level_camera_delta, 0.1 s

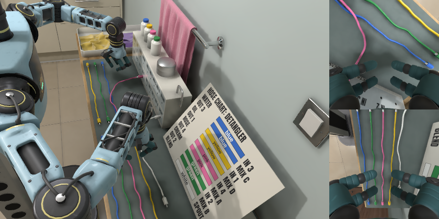R -28 683 481, 0 100 0, 94 0 34, 24, tips 19 -20 109, 19 20 109, -19 20 109, -19 -20 109. L -154 735 1018, 1 100 0, -78 0 63, 24, tips 19 20 109, 19 -20 109, -19 -20 109, -19 20 109. Base. Camera 1590, 7 69 72, 99 -10 0

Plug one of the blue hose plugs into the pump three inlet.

Rt500500500i500501499m500500500r500499499 L482502516499478501501t500500500i500500500m500500500r500500500 B500500500
